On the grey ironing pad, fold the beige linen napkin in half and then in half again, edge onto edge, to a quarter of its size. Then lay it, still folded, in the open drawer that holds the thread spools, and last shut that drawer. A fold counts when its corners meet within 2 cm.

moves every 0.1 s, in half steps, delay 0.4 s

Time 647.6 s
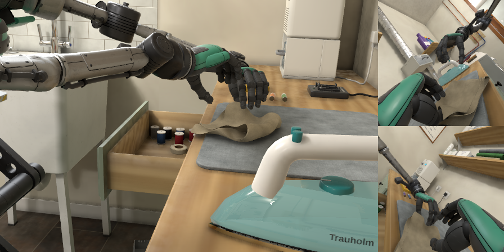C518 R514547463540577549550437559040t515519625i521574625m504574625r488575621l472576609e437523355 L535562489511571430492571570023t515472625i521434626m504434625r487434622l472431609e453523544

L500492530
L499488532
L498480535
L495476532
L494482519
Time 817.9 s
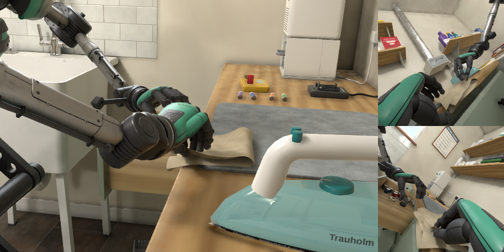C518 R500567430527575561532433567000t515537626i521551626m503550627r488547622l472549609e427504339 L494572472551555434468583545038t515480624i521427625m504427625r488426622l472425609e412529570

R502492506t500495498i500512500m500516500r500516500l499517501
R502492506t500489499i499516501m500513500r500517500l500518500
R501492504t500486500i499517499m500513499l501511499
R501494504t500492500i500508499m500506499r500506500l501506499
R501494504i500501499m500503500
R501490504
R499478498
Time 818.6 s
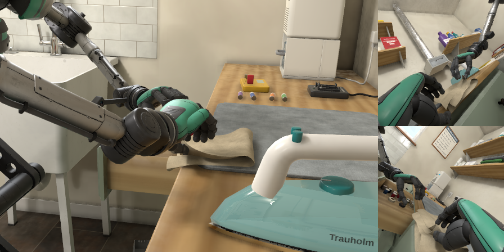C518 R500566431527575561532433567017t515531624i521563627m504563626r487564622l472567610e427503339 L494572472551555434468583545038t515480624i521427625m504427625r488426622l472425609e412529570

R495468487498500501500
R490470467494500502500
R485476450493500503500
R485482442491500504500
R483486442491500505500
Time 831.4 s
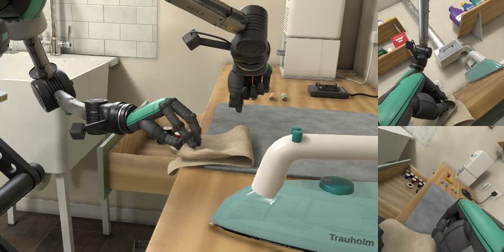C518 R527559459502598520517480597000t527541584i517553622m506544574r490540567l478539560e452489396 L504567433578551463454586523000t515462625i522450626m503450627r488453621l473451610e410568529

Rt497501499
R500504500t498501499
R501512502
R499520503t499501499
R499522503
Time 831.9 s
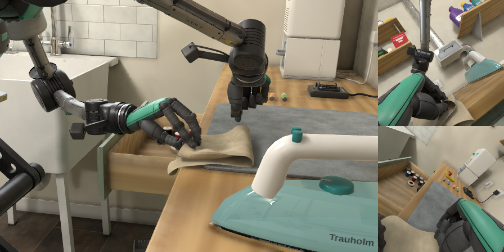C518 R527563459502598520517480596000t524542582i517553621m506544574r490540567l478539560e453492397 L504567433578551463454586523000t515462625i522450626m503450627r488453621l473451610e410568529

R499522498
R500518496
R500512494
R500510494
R499506496
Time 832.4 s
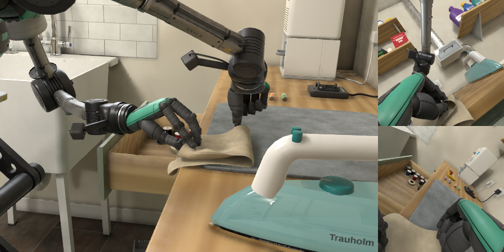C518 R527567460502598520517479596000t521544581i517553621m506544574r490540567l478539560e453495398 L504567433578551463454586523000t515462625i522450626m503450627r488453621l473451610e410568529

R499502498
hold
hold
hold
R500500500
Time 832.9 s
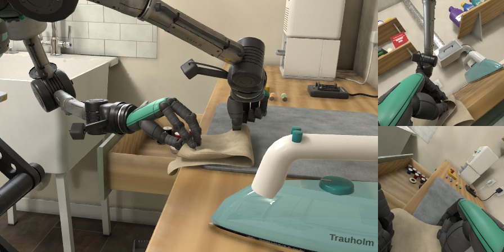C518 R527570459502598520517479596000t521544581i517553621m506544574r490540567l478539560e453497398 L504567433578551463454586523000t515462625i522450626m503450627r488453621l473451610e410568529

R500502500
hold
R500502500
R500502500
hold
R500502500i497499500
R500502500i498498501
R498502501i498497501
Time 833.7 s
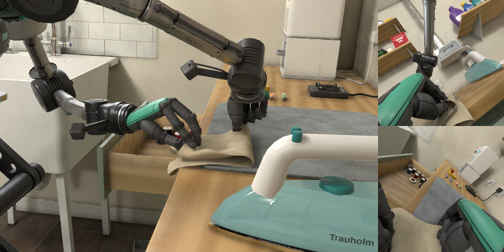C518 R527571459502598520517479596000t521544581i517553621m506544574r490540567l478539560e453498398 L504567433578551463454586523000t515462625i522450626m503450627r488453621l473451610e410568529

R498502501i499497501
R497504499i499497501
Ri499497501
R499504498i500497500
Ri499499500
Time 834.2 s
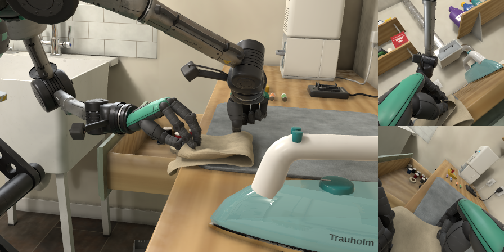C518 R527571459502598520517479596000t521544581i517552623m506544574r490540567l478539560e453498398 L504567433578551463454586523000t515462625i522450626m503450627r488453621l473451610e410568529

Ri500496499
Ri501494498
Ri501493497
Ri501492497
Ri502491496
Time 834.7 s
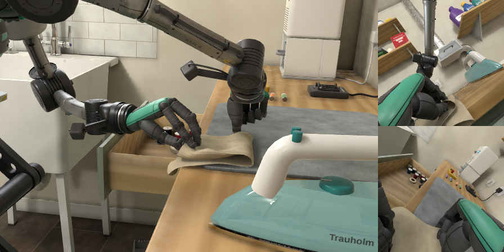C518 R527571459503598521517479596000t521544581i517550625m506544574r490540567l478539560e453498398 L504567433578551463454586523000t515462625i522450626m503450627r488453621l473451610e410568529

Ri502491496
R499504498
Ri500496498
Ri499499500
hold
hold
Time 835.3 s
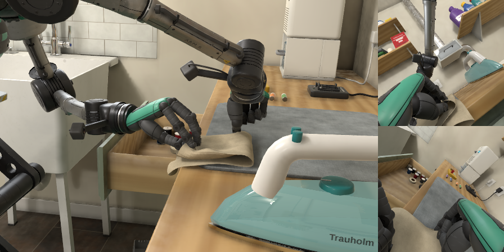C518 R527571459502598521517479596000t521544581i519541621m506544574r490540567l478539560e453498398 L504567433578551463454586523000t515462625i522450626m503450627r488453621l473451610e410568529

Rt500501500i499502500
hold
Ri500499499
Ri500501501
hold
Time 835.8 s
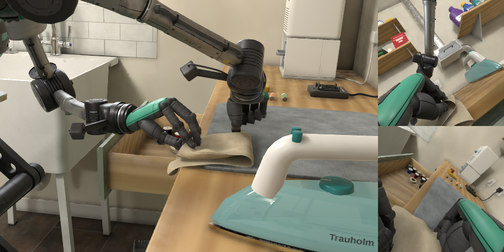C518 R527571458502598521517479596000t521543581i519539621m506544574r490540567l478539560e453498398 L504567433578551463454586523000t515462625i522450626m503450627r488453621l473451610e410568529

hold
hold
R501504502
R503504503i499502501
R506504504
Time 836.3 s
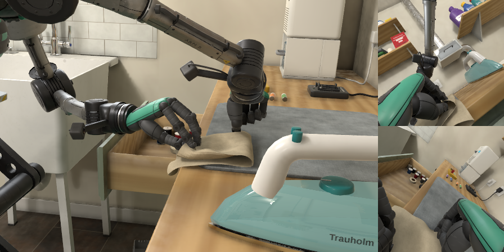C518 R527571459502598520517479596000t521544580i519539621m506544574r490540567l478539560e453498398 L504567433578551463454586523000t515462625i522450626m503450627r488453621l473451610e410568529

R508504505
R508504505i499502501
R508504505i499503501
R508504505
R509504507i499503501
